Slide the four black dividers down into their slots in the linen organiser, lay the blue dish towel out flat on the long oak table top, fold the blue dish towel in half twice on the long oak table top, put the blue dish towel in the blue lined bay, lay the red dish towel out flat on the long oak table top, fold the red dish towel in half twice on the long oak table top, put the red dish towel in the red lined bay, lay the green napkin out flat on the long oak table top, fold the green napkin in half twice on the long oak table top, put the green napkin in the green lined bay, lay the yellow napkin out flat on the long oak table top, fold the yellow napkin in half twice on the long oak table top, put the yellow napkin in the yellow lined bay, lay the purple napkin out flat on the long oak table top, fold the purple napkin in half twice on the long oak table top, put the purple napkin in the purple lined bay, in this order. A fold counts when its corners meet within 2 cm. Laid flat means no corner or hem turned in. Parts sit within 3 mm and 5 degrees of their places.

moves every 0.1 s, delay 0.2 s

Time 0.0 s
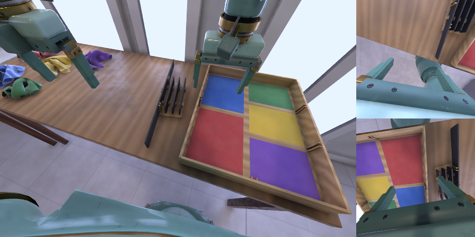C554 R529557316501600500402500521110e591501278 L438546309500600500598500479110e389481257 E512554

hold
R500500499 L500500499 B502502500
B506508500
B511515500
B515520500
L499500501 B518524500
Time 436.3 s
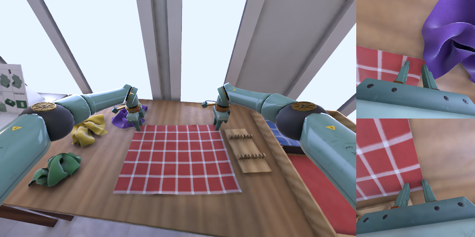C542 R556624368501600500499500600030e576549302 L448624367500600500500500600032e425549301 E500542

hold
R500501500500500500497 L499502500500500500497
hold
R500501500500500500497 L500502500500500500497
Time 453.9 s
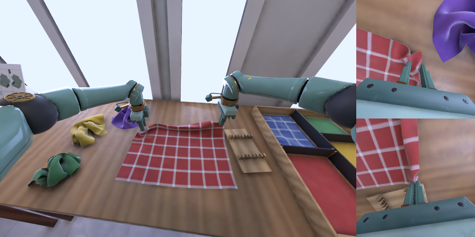C542 R556607357501600500500500600002e593535297 L456615359500600500501500600024e419542300 E500542

L497487501
L498492500
hold
hold
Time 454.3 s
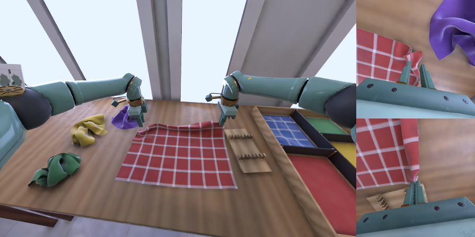C542 R556607357501600500500500600002e593535297 L455609360500600500501500600024e418538299 E500542

hold
L500502501500500500512
L500505502
L501508504
L502510505
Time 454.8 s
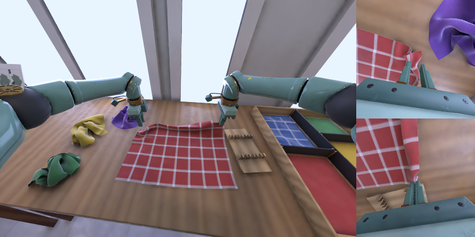C542 R556607357501600500500500600002e593535297 L455609360500600500501500600035e418538300 E500542

L502510505
L501507503
hold
L500500500
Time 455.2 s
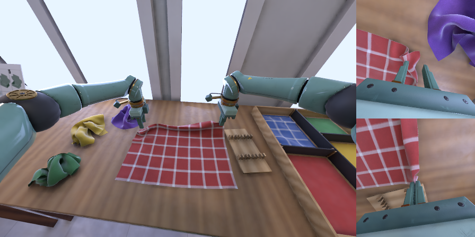C542 R556607357501600500500500600002e593535297 L455613362500600499501501600036e422541300 E500542

hold
hold
L499501500500500500464
L498502500
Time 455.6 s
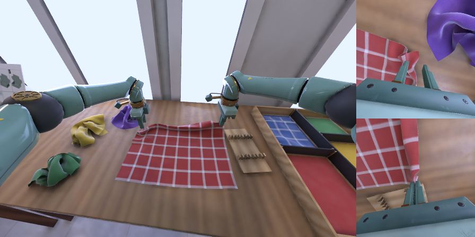C542 R556607357501600500500500600002e593535297 L456614363500600500501500600036e422542301 E500542

L498504500
L496505501
L496506501
L496507501
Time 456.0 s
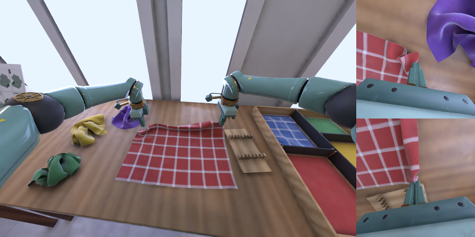C542 R556607357501600500500500600002e593535297 L455616363500600499501501600000e423543301 E500542

L497508501
L497508501
L498507500
L500507500
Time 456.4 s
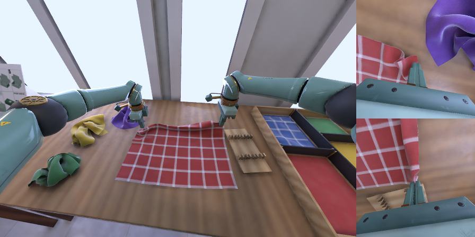C542 R556607357501600500500500600002e593535297 L453619364500600499501501600000e423545301 E500542

L501508500
L501508500
L500506500
L500503499
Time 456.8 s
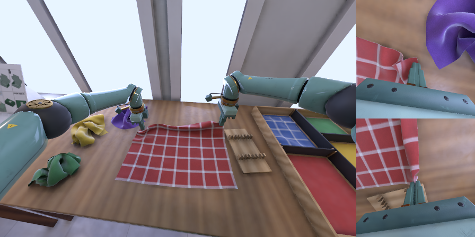C542 R556607357501600500500500600002e593535297 L453623364500600499501501600000e424547301 E500542

hold
hold
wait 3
L500502500
L501502502501500500500
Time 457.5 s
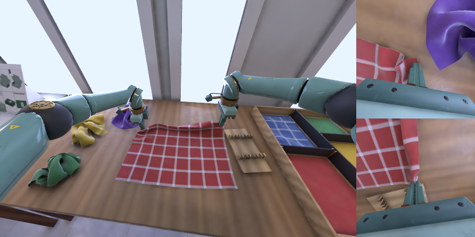C542 R556607357501600500500500600002e593535297 L453624364500600500501500600000e424548301 E500542

L502502505
L503502507502500500500
L503502508502500500500
L504502509502500500500
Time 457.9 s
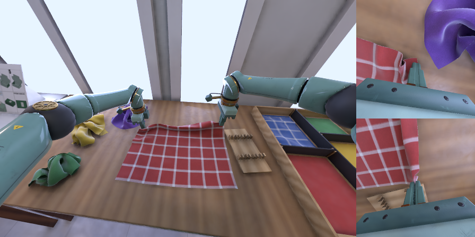C542 R556607357501600500500500600002e593535297 L454624366500600501501499600000e426549301 E500542

L504503509502500500500
L503503508502500500500
L502503507502500500500
L502503505
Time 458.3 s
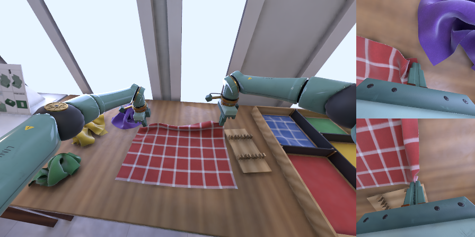C542 R556607357501600500500500600002e593535297 L455624369500600503501497600000e431550302 E500542

L501503503
hold
hold
hold
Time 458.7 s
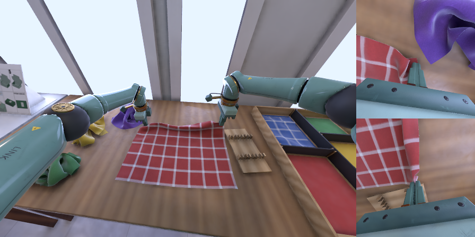C542 R556607357501600500500500600002e593535297 L456624371500600505501495600000e434551302 E500542

L500501500
L500498499
L500493499
L500488498499500500500
L500486495498500500500
L500488492497500500500
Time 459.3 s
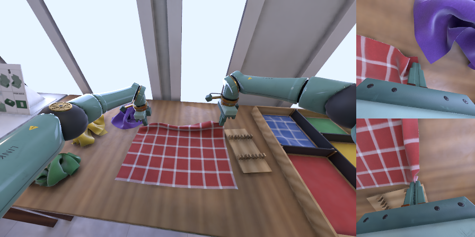C542 R556607357501600500500500600002e593535296 L456623371500600505501495600000e433550302 E500542

L500491494497500500500
L501494496497500500500
L501497497
hold
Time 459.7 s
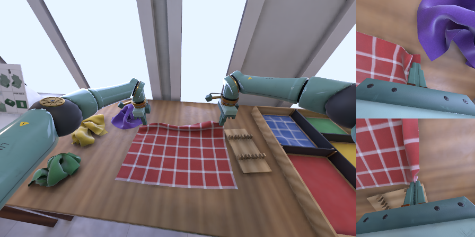C542 R556607357501600500500500600002e593535297 L456618369500600501501499600000e431546302 E500542

hold
hold
L500499500500500500534
hold
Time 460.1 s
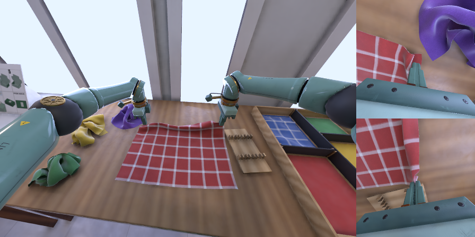C542 R556607357501600500500500600002e593535297 L456617368500600500501500600000e431546302 E500542

L500500499
hold
hold
hold
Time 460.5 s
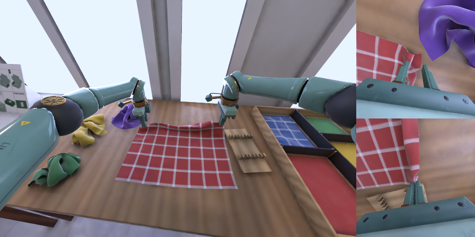C542 R556607357501600500500500600002e593535297 L456617368500600499501501600034e432546302 E500542

R500498499 L500498500
Re502501501 Le495500501
Re504503501 L500498499e490501502
R500499500e505505502 Le487503503
Re506505502 Le487503504
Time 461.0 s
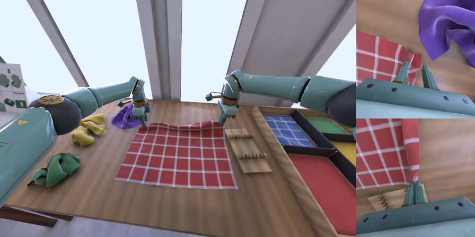C542 R556605356501600500500500600002e593533296 L456616368500600500501500600034e431545302 E500542

Re506507503 Le487504505
Re507508503 Le487505505
Re506508503 Le488506504
R499499499e505508503 Le490506504
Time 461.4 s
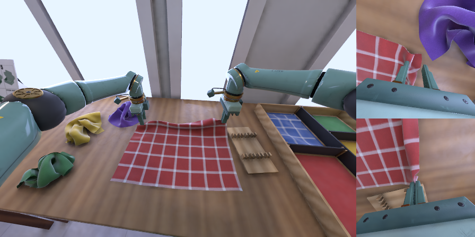C542 R556598353501600500500500600002e596529293 L456608364500600500501500600034e425539300 E500542

Re505507502 L500499499e492506504
R500500499e504506502 Le494505503
R500501499e502505502 L500500500e496504502
hold
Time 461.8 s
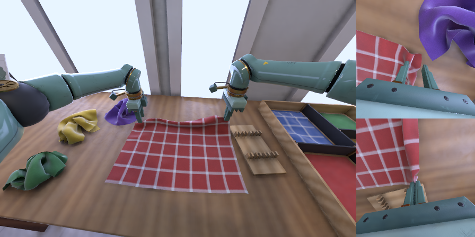C542 R556590349501600500500500600002e598525290 L456600360500600500501500600034e421534298 E500542

hold
hold
hold
R500500500 L500501499
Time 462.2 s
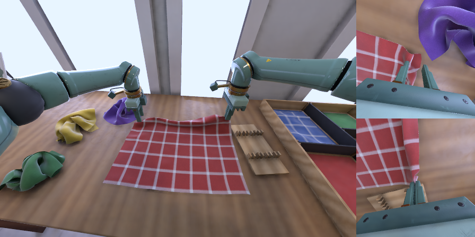C542 R556589348501600500500500600002e599524290 L456599359500600500501500600034e419533297 E500542

hold
hold
L500500500500498500474
L499502501499496500500
L498503501497494500500
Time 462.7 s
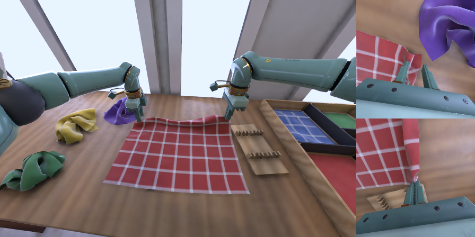C542 R556589348501600500500500600002e599524290 L456599359500600500501500600034e419533297 E500542

L498504501496491500500
L499505502497491499500
L499506501497493499500
L498507500
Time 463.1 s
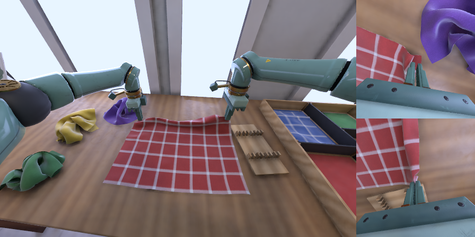C542 R556589348501600500500500600002e599524290 L455600360500600496492504600006e422535298 E500542

L499507500
L500506500
L500506500
L500505499
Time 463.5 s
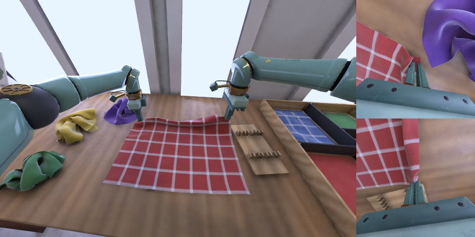C542 R556589348501600500500500600002e599524290 L455604360502600493486507599006e424537299 E500542

L500503499
hold
L500502499
hold
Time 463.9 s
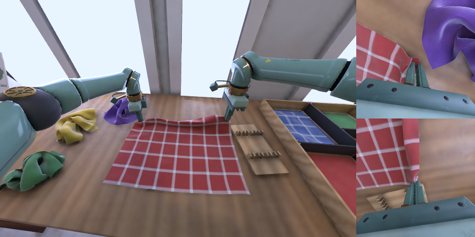C542 R556589348501600500500500600002e599524290 L455606360502600493486507599006e424539299 E500542

hold
L500502499500500500514
hold
hold
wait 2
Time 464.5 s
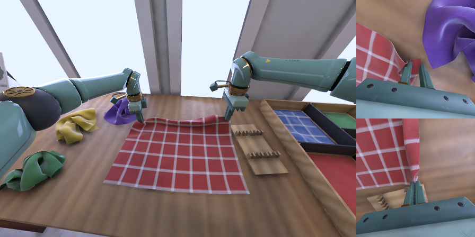C542 R556589348501600500500500600002e599524290 L455606360502600494486507599020e424539299 E500542

hold
L499502500500500501514
hold
hold
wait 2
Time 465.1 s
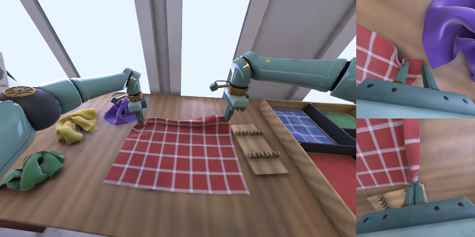C542 R556589348501600500500500600002e599524290 L455605360501600494486506599034e424538299 E500542

hold
L499503499501500500500
L499503499503500500500
L500503499504500501500
L500503499504499501500
hold
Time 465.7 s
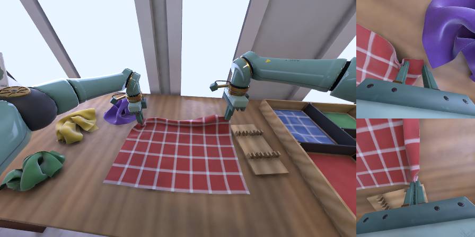C542 R556589348501600500500500600002e599524290 L455606360501600497486503599034e422538299 E500542

hold
L499502499500500500500
hold
hold
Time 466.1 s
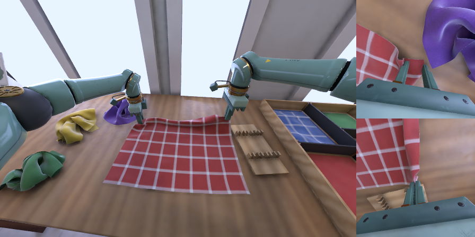C542 R556589348501600500500500600002e599524290 L455606360500600500485500599034e420538298 E500542

L500502499500500500497
hold
L499502500500500500497
hold
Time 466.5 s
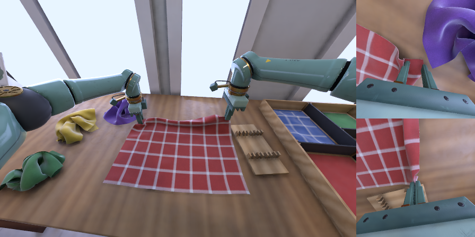C542 R556589348501600500500500600002e599524290 L455606360500600500485500599031e420538298 E500542

L500502499500500500497
hold
L499502500500500500497
hold
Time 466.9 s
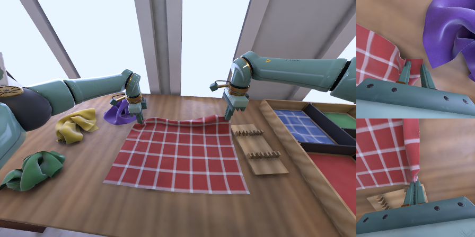C542 R556589348501600500500500600002e599524290 L455606360500600500485500599025e420538298 E500542

L499502499500500500497
hold
L500502500500500500497
hold
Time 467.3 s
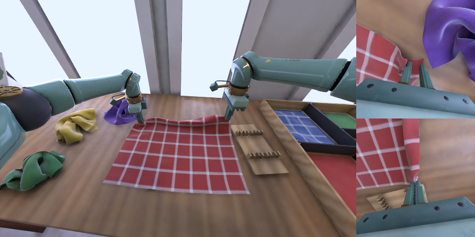C542 R556589348501600500500500600002e599524290 L455606360501600500485500599020e420538298 E500542

L499502499500500500497
hold
L499502500500500501497
hold
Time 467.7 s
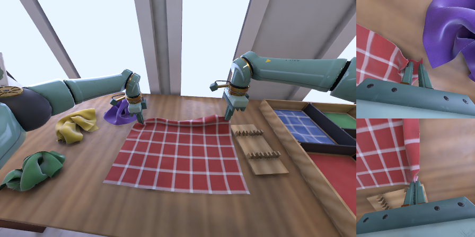C542 R556589348501600500500500600002e599524290 L455606360501600500485500599015e420538298 E500542

L499502499500500500497
hold
L499502499500500500497
hold
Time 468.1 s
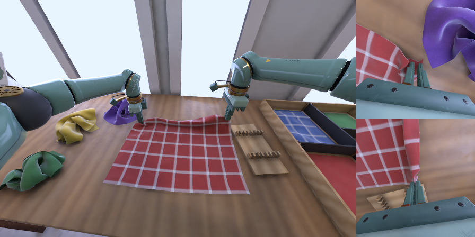C542 R556589348501600500500500600002e599524290 L455606360500600500485500599009e420538298 E500542

L500502499500500500497
hold
hold
hold
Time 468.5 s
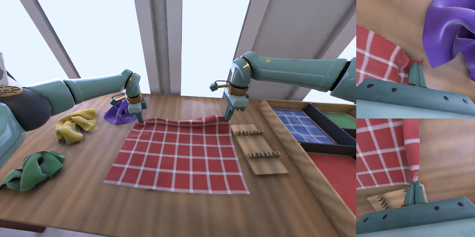C542 R556589348501600500500500600002e599524290 L455606360500600500485500599000e420538298 E500542

hold
L499502499
L499501499499500500500
L499499498
L499497498499500500500
L499497498499500500500
L500497498
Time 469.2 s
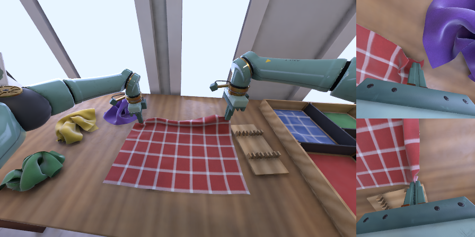C542 R556589348501600500500500600002e599524290 L455605360500600499485501599000e420538298 E500542

L500498499
hold
hold
L500499499500500500540
L500499499500500500540
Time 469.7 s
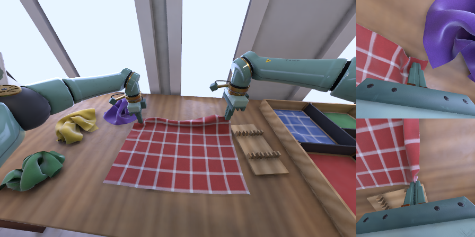C542 R556589348501600500500500600002e599524290 L455605359500600499486501599000e420537298 E500542

L500500499500500500529
hold
hold
L500499498
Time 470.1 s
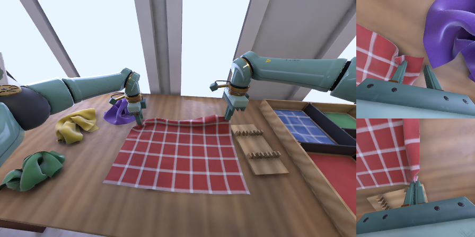C542 R556589348501600500500500600002e599524290 L455605359500600499486502599044e420537298 E500542

L500500497
hold
L500500498
hold
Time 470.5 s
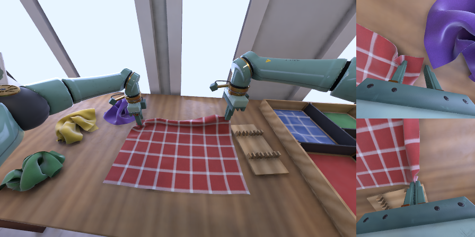C542 R556589348501600500500500600002e599524290 L455605359500600499485502599044e419537298 E500542

hold
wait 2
L499501499
L499502499
L499503498
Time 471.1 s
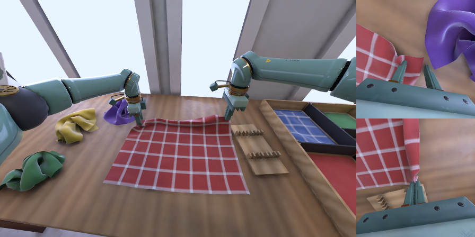C542 R556589348501600500500500600002e599524290 L455605358500600498486502599044e419537297 E500542

L499502498
L498503498
hold
hold
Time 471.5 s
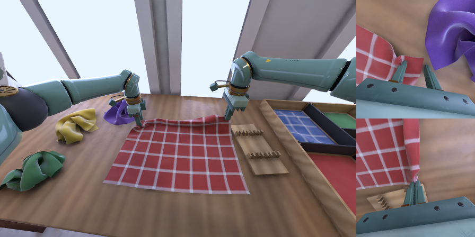C542 R556589348501600500500500600002e599524290 L454606358501600499486501599044e418537297 E500542

L499503499500500500497
hold
L499503499500500500497
hold
L499503500500500500497
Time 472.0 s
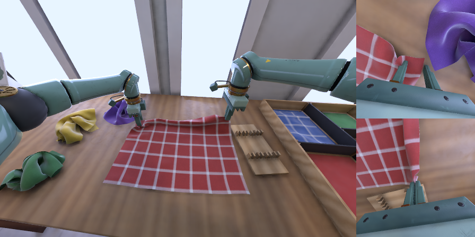C542 R556589348501600500500500600002e599524290 L454606358501600498486502599041e418537297 E500542

hold
L499503500501500501497
hold
L499503500500500500497
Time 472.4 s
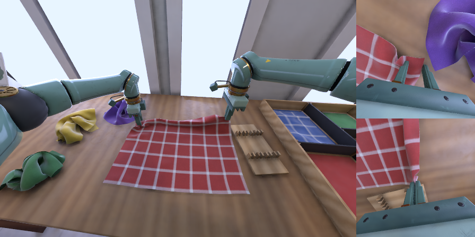C542 R556589348501600500500500600002e599524290 L454606358501600498485502599036e418538298 E500542

hold
L499503500500500500497
hold
L499503500501500500497
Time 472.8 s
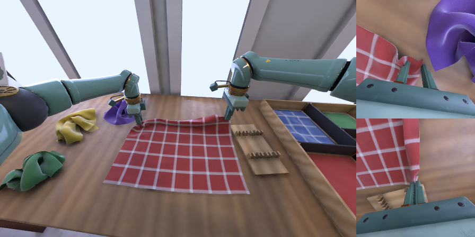C542 R556589348501600500500500600002e599524290 L454606358501600498485502599030e418538298 E500542

hold
L499503500500500500497
hold
L500503500501500500497
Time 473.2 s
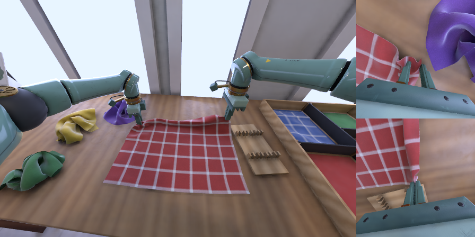C542 R556589348501600500500500600002e599524290 L454606358501600498485502599025e418537298 E500542

hold
L499503500500500500497
hold
L499503500500500500497
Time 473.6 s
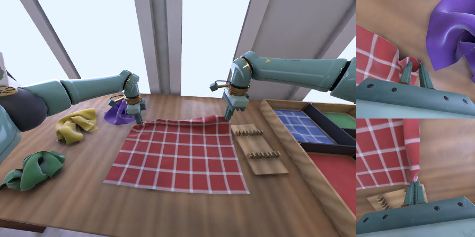C542 R556589348501600500500500600002e599524290 L454606358501600498485502599020e418537298 E500542

hold
L500503500501500500497
hold
L499503500500500500497
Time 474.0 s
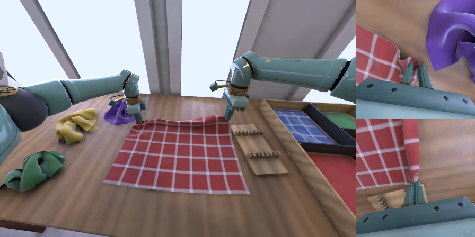C542 R556589348501600500500500600002e599524290 L454606358501600498485502599015e418538298 E500542

hold
L499503499500500500497
hold
L499503500500500500497
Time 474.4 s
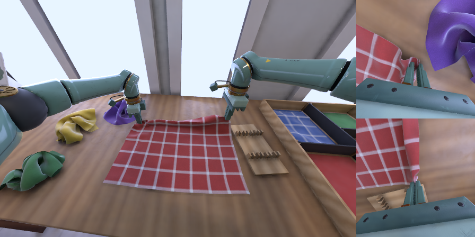C542 R556589348501600500500500600002e599524290 L454606358501600498485502599010e418537297 E500542

hold
hold
hold
hold
